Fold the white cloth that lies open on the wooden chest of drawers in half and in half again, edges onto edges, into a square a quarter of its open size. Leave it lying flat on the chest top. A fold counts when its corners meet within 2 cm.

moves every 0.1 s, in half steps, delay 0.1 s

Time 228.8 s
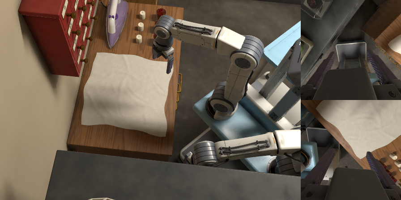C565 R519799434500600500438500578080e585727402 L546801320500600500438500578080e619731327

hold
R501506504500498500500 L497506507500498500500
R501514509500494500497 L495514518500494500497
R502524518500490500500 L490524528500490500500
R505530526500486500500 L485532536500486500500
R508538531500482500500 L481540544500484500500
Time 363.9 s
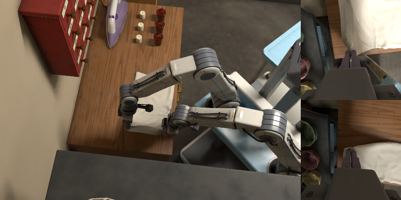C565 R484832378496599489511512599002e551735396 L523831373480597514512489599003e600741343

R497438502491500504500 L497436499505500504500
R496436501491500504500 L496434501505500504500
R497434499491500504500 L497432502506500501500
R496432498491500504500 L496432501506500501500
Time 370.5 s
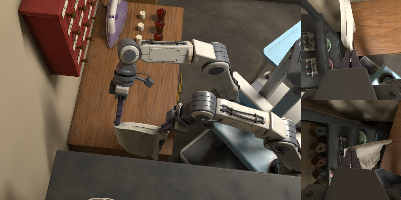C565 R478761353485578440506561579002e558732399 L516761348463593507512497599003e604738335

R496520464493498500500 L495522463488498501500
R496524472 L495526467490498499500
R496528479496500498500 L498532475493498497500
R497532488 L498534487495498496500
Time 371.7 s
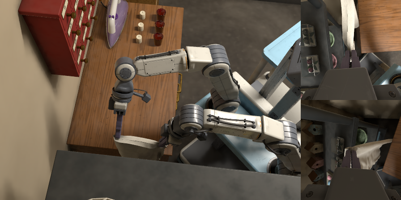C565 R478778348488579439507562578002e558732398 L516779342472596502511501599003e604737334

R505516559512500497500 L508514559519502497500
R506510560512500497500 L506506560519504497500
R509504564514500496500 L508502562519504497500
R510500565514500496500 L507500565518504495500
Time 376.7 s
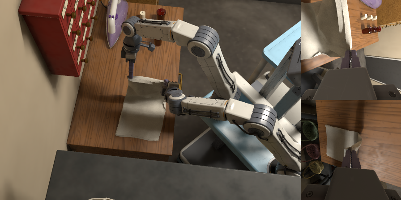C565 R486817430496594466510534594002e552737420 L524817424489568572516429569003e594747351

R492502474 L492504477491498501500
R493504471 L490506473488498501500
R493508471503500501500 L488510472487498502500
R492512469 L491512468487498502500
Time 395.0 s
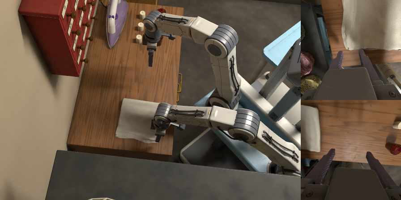C565 R509819457499600500511500599080e566731416 L516849374494600501511500599040e584757351

L497506499499500496476
L493510497
L492512498499500496491
L490516499499500496500
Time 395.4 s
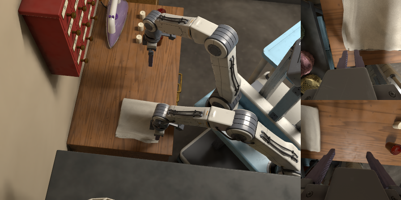C565 R509819457499600500511500599080e566731416 L516850373496600500511500599005e582758351

L491520501498500494495
L493524500
L494524499501500497500
L497524499
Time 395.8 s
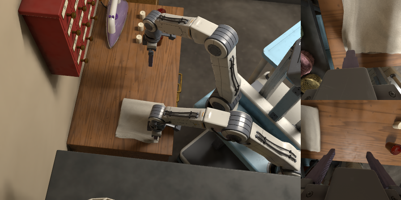C565 R509819457499600500511500599080e566731416 L514854373499600500511500599000e579762352

L498522501
L498520501
L498518501
L500514500
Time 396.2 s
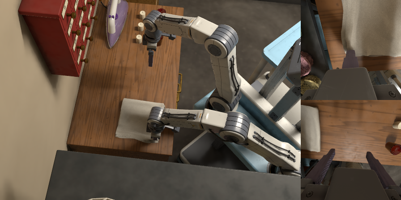C565 R509819457499600500511500599080e566731416 L514858373500600500511500599000e578765352

L500512500
hold
hold
hold
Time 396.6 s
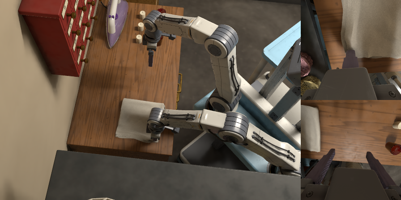C565 R509819457499600500511500599080e566731416 L514860373500600500511500599000e577766352

hold
L501506502
L501508502
L503510501
L502510499
L502512499
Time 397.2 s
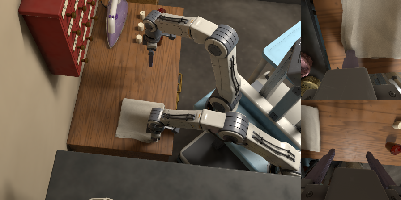C565 R509819457499600500511500599080e566731416 L514860373499600500511500599000e577766352

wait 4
L504510499
hold
L507512500
hold
hold
L507512500
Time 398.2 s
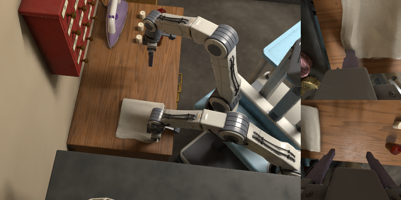C565 R509819457499600500511500599080e566731416 L514860373499600500511500599000e578765352

L509512499
hold
L509512499
hold
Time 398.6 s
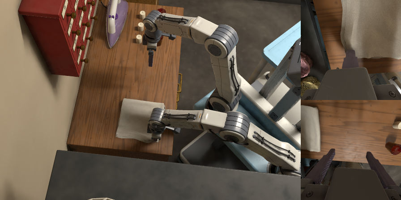C565 R509819457499600500511500599080e566731416 L514860373498600500511500599000e578765352

hold
hold
hold
hold
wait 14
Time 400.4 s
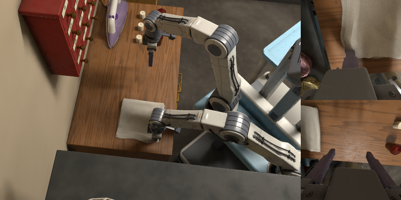C565 R509819457499600500511500599080e566731416 L514860373498600500511500599000e578765352

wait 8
L508508497
L508504497
L508498497
L506490498
L503482501
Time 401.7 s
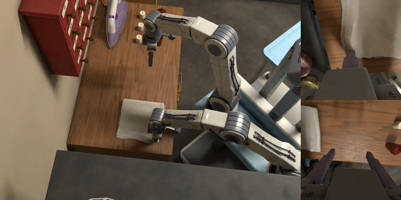C565 R509819457499600500511500599080e566731416 L515860373499600500511500599000e578764352

L501474502499500498514
L500470500500500500507
L502470499500500500516
L506468498501500504500
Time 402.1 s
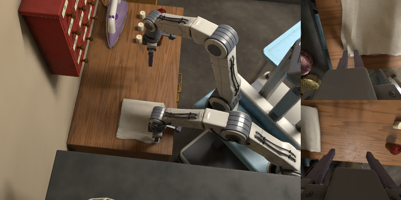C565 R509819457499600500511500599080e566731416 L515856373500600500511500599005e579763352

L512470499502500506540
L517472501501500509526
L519474500501500509524
L519478500501500509500
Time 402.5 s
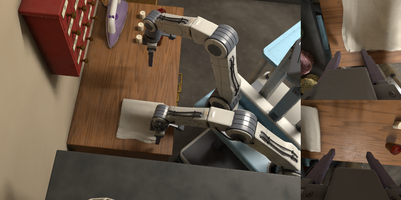C565 R509819457499600500511500599080e566731416 L517851373497600501511500599052e583758351

L515482497501500509500
L511488498
hold
hold
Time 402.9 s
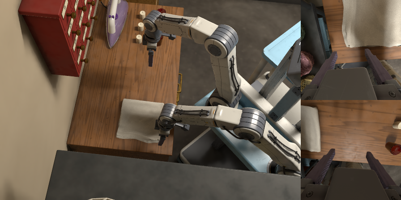C565 R509819457499600500511500599080e566731416 L520848373491600501511500599070e587753350

hold
L503492498
L505484497500500500505
L508474494
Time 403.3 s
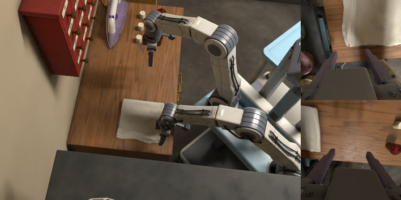C565 R509819457499600500511500599080e566731416 L520847373491600501511500599070e588752350

L511468491499500503500
L512462490
L514456488
L514452488501500502500
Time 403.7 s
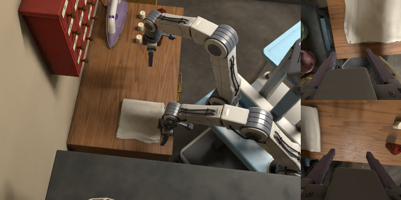C565 R509819457499600500511500599080e566731416 L522841371490599501511500599075e591749348

L516450487501500502500
L514448488499500503504
L512448490499500503503
L514448488499500503500
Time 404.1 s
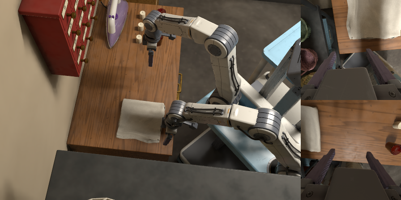C565 R509819457499600500511500599080e566731416 L524833369488599501511500599079e596744346

L513450487
L511454488501500502500
L511460491501500502500
L508466494
